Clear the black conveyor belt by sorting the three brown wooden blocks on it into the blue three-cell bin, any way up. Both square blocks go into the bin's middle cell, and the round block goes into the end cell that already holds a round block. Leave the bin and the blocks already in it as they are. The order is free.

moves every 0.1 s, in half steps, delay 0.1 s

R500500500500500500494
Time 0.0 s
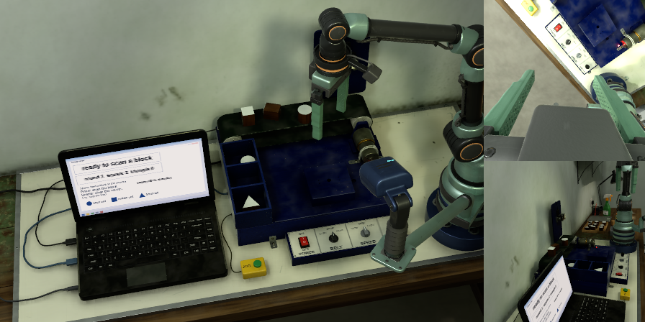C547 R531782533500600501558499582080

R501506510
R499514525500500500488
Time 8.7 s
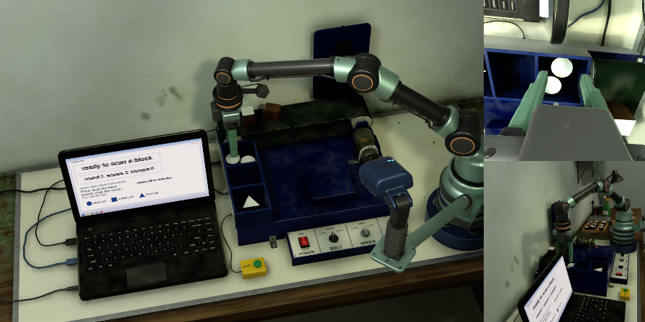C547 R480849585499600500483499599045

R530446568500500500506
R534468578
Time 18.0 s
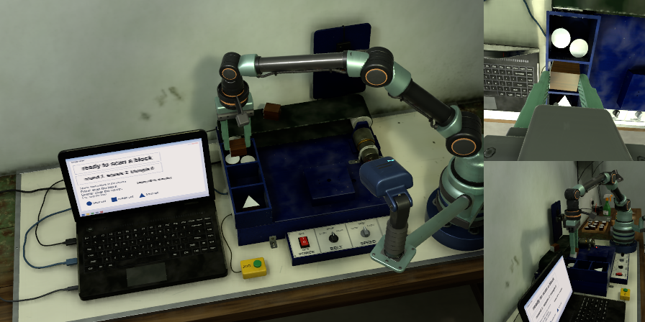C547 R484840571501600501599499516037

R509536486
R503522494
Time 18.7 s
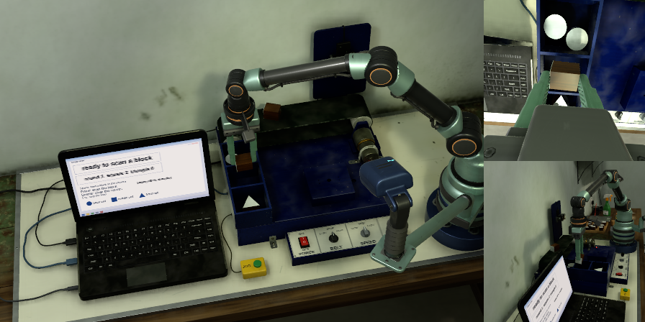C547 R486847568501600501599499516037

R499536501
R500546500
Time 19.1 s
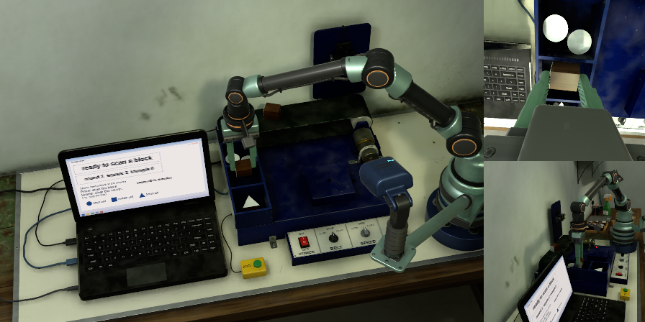C547 R485854569501600501599499516037

R501538501
R501526501
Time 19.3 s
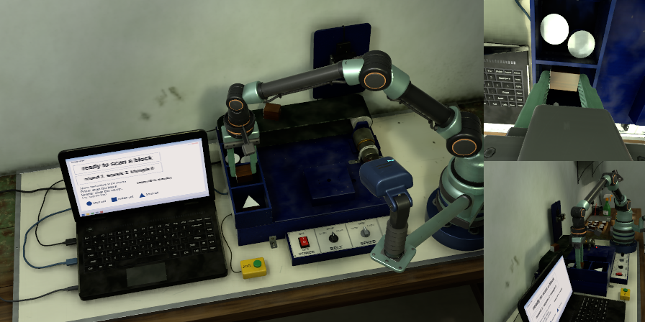C547 R485859569501600501599499516037

R499516501
R500508500500500500515
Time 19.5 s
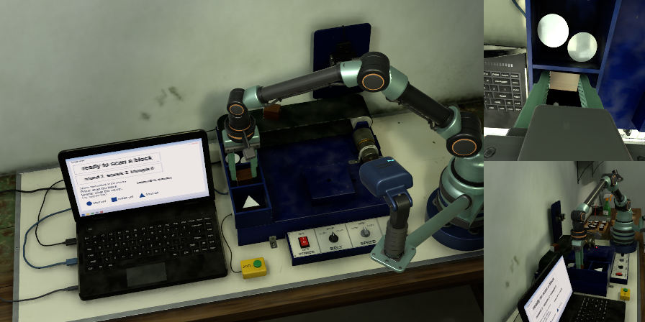C547 R485862569501600501599499516037

R499502499500500500505
hold
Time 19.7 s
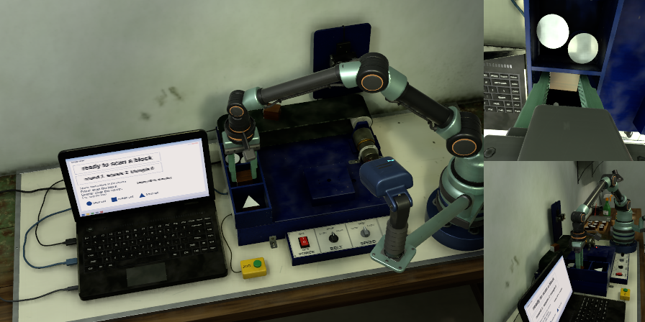C547 R485862569501600501599499516037

hold
R500500500
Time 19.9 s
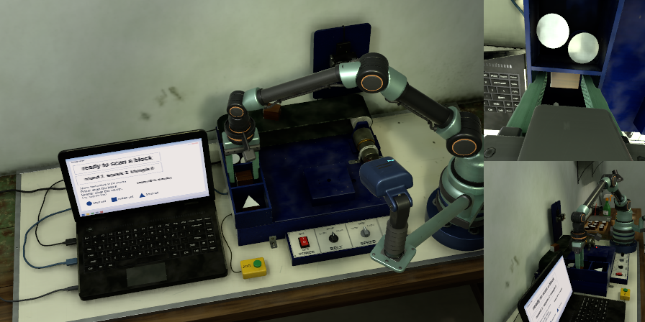C547 R485862569501600501599499516042

hold
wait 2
R500480500
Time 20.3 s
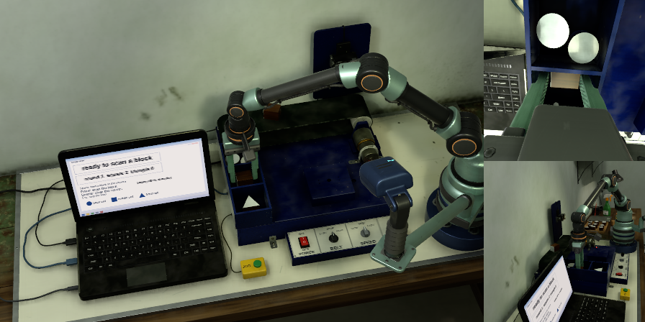C547 R485862569501600501599499516042

R500456500
R504438499
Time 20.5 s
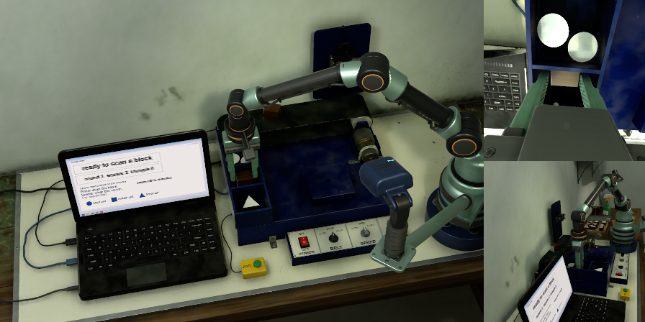C547 R485858569501600501599499516042

R511430503500502500508
R526424522500508500500
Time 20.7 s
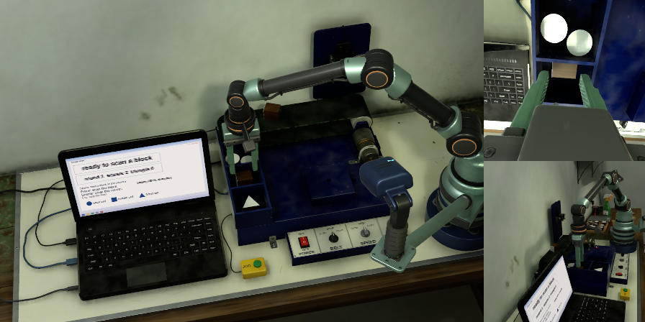C547 R486851569500600501599499516048

R539426548500514500509
R547438574500520500500
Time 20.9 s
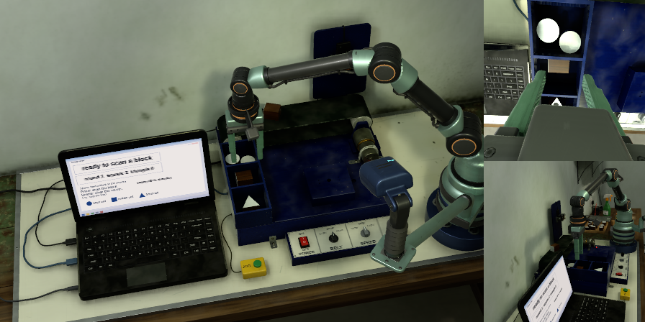C547 R490843573500600501599500511057

R548454592500524500508
R543474602499526499500
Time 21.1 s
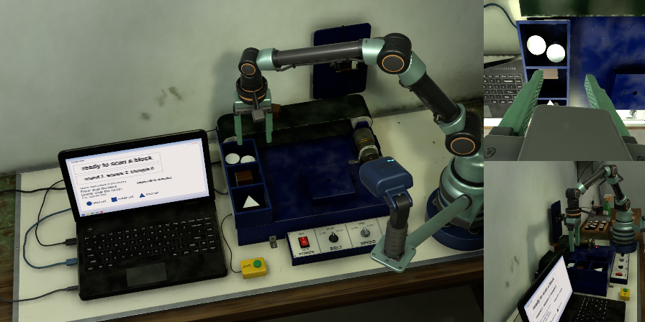C547 R495838583500600501600500503065

R539488603499526499500
R533500603500528500500
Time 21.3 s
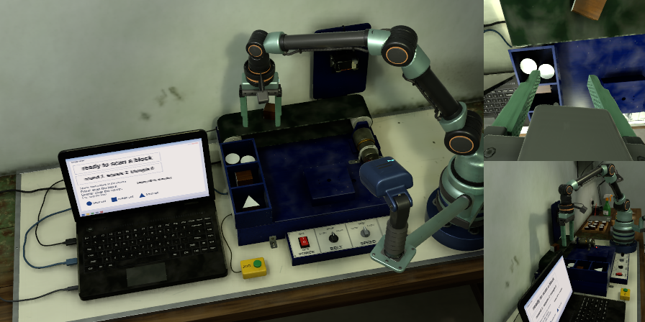C547 R499836594501600501600499493065

R528508597500526500500
R518514576500522500500
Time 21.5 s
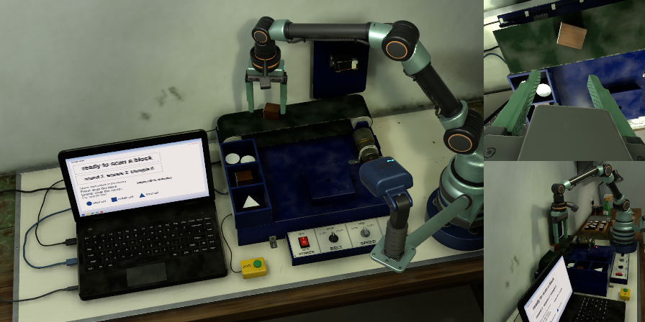C547 R502837604501600501599500483065

R512512554500518500500
R505506528500512500500
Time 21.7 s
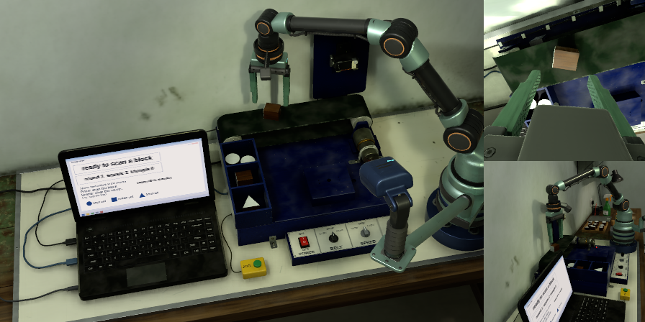C547 R503838609501600500598499478065

R501502510
hold
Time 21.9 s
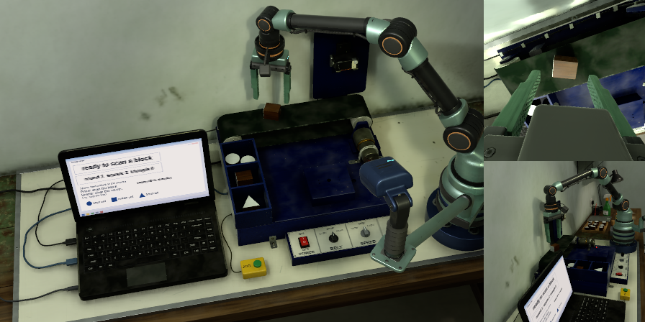C547 R503838611501600500597499474065

hold
R499512499
R501524499
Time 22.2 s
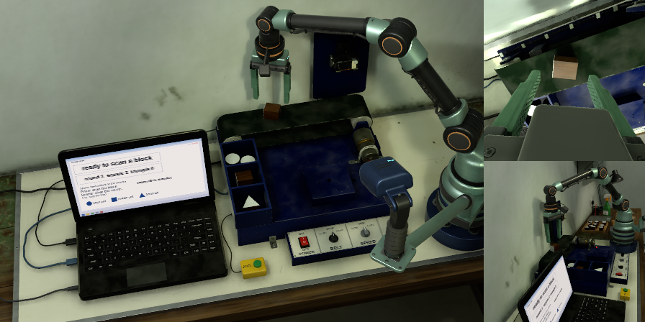C547 R503839611501600500597499475065

R501534499
R500536500
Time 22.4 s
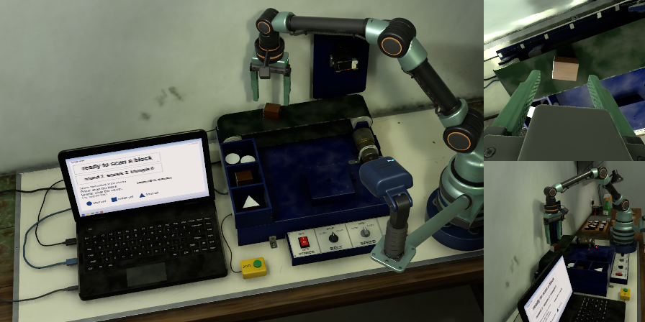C547 R504841611501600500597499475065

R500534500
R501524499500500500460
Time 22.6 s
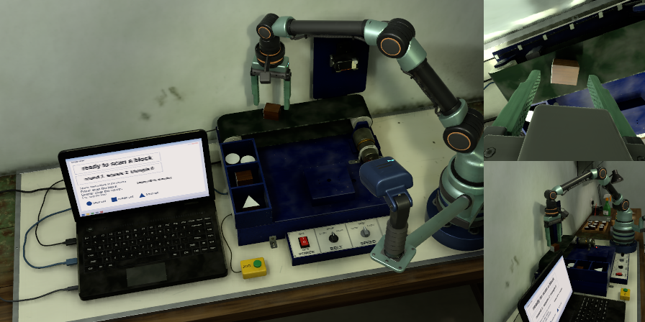C547 R504845611501600500597499475065

R500514500500500500460
R500510500500500500460
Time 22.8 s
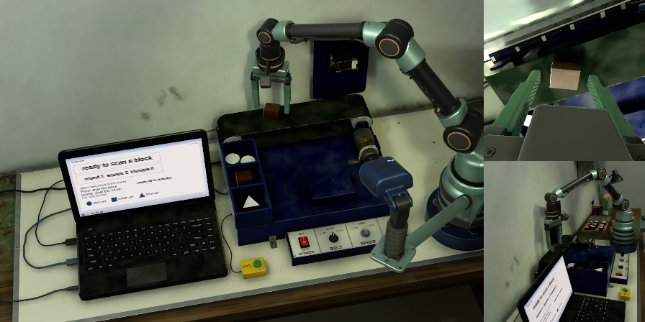C547 R504847611501600500597499475065

R500504500500500500460
R500504500500500500490
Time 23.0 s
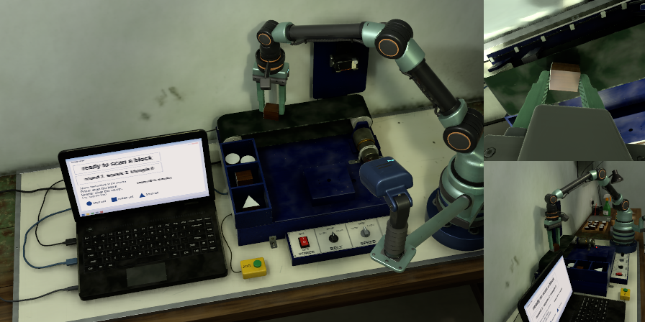C547 R504848611501600500597499475037

R500504500500500500490
R500504500500500500490
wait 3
R497488494500496500500
R495470486500490500500
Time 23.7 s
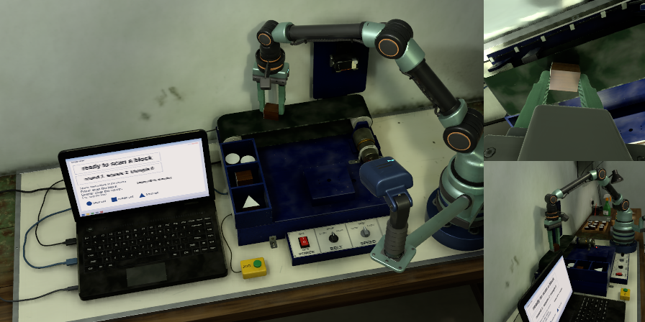C547 R504848611501600500597499475037

R489458461501484501500
R480458437500482500500
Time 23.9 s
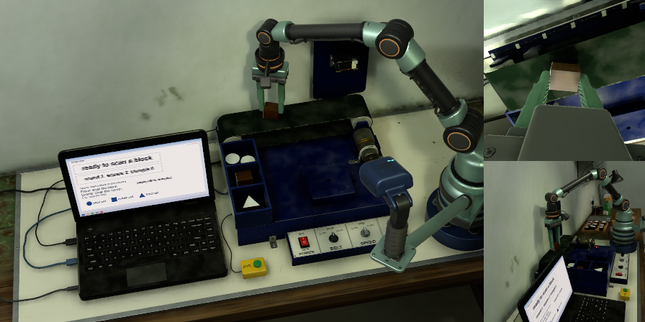C547 R503844609501600500598499479037

R470472418500482500500
R465486410500482500500
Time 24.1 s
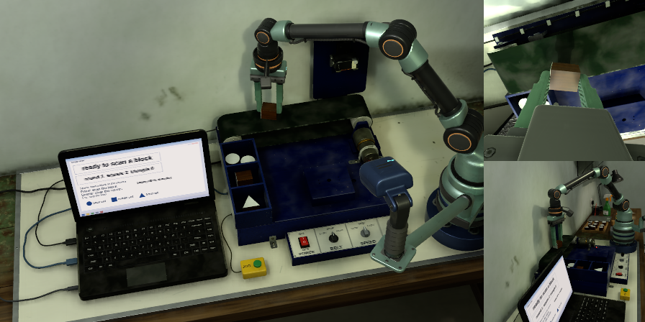C547 R501840601501600501599500486037

R467500403500482500500
R468506404500482500500
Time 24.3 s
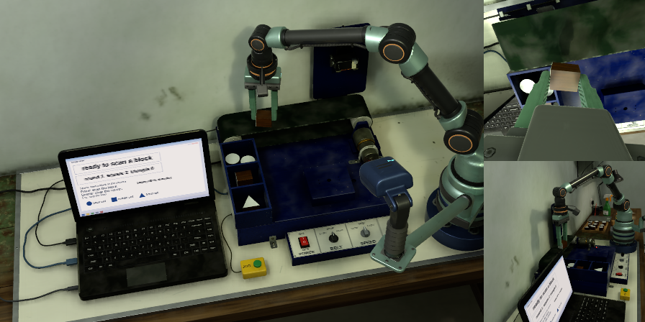C547 R498839594500600501600500491037

R468512407500482500500
R469516411500482500500
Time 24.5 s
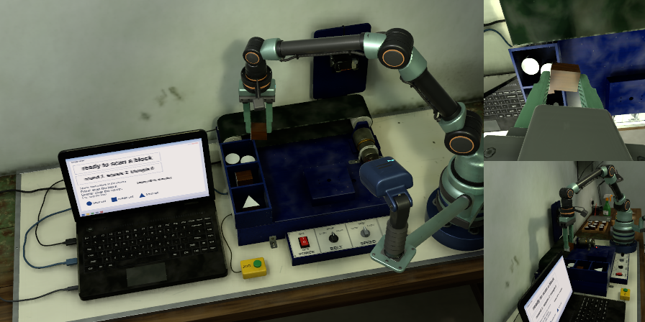C547 R494840581500600501600500499037

R471522415500482500500
R475526423500482500500
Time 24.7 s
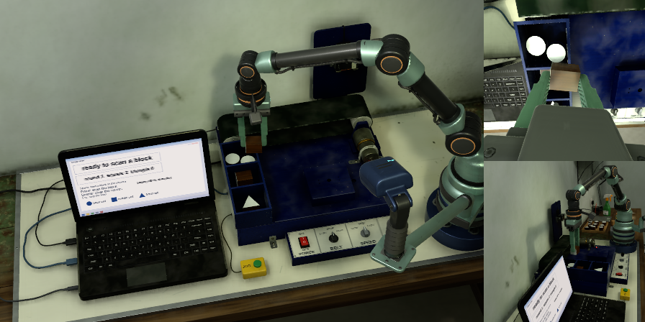C547 R491842572500600501600500506037

R479526443500484500500
R486522464500486500500
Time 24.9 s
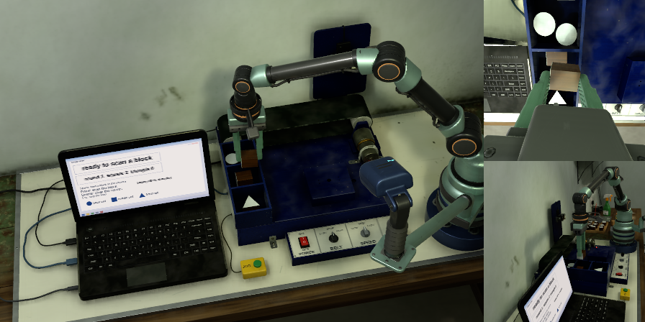C547 R488845564501600501599499512037

R492512483
hold
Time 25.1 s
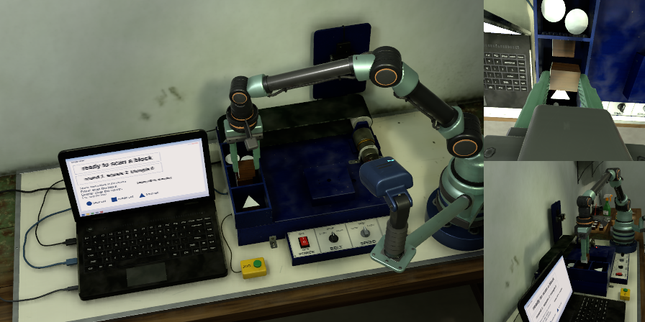C547 R487847561501600501599499516037

R500500500
hold
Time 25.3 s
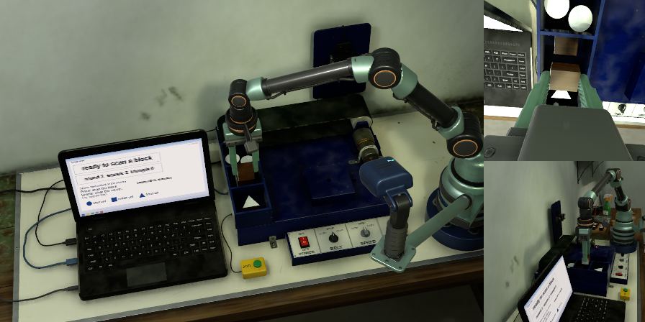C547 R487847561500600501599499517037

R500502500
R500510500
R500522500500498500500
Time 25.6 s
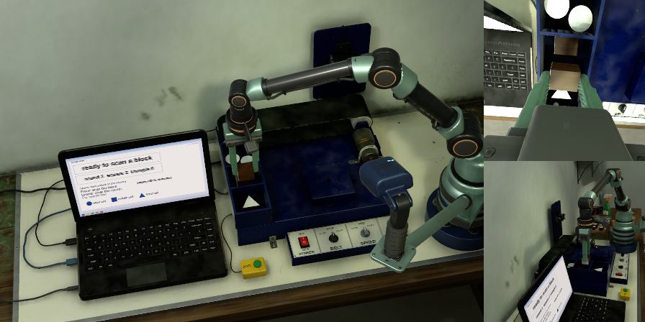C547 R487848561500600501599500516037

R500536500
R500546500
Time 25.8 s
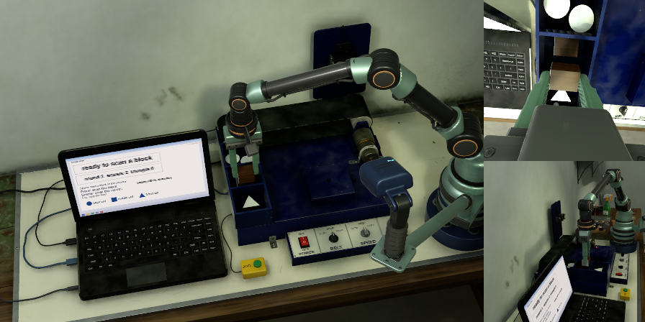C547 R487850561500600501598499517037

R501550501
R500548503
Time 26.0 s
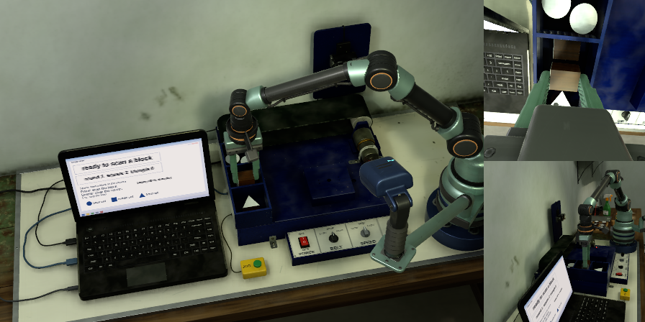C547 R487856561501600501598499517037

R499538501
R497526500
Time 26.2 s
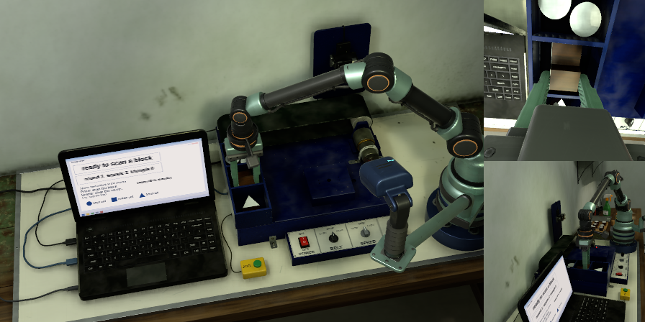C547 R487861561501600501598499517037

R500516500
R500508500500500500515
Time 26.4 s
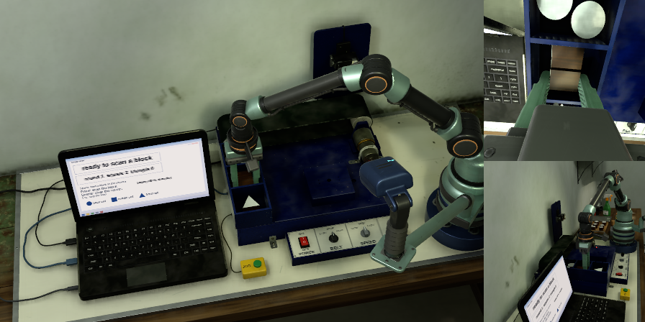C547 R487863561501600501598499517037

R500504500500500500504
R501502499
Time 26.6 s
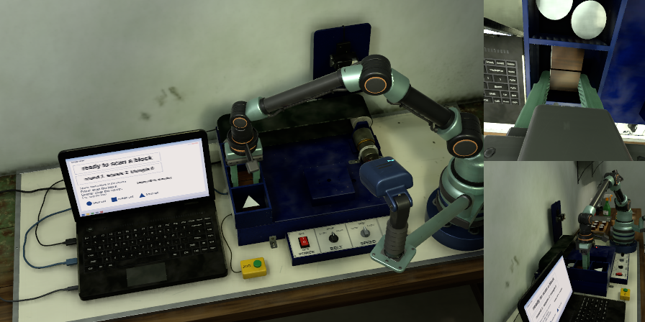C547 R487863561501600501598499517037

hold
hold
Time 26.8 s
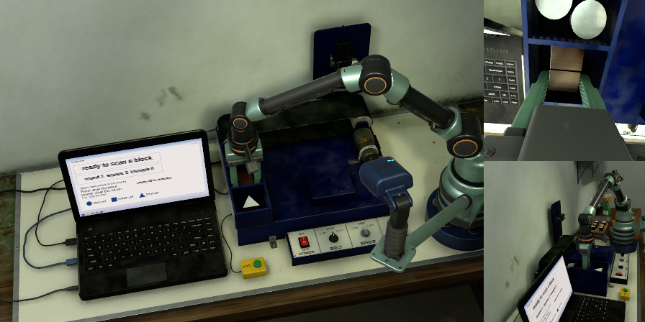C547 R487864561500600501598499517041

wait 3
R500480500
R500456500
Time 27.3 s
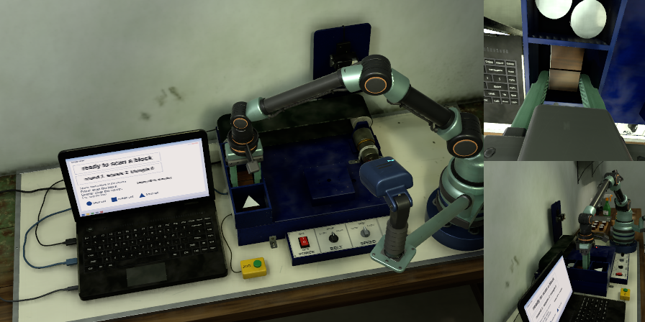C547 R487863561501600501598499517041

R501426501
R508408503500500500539
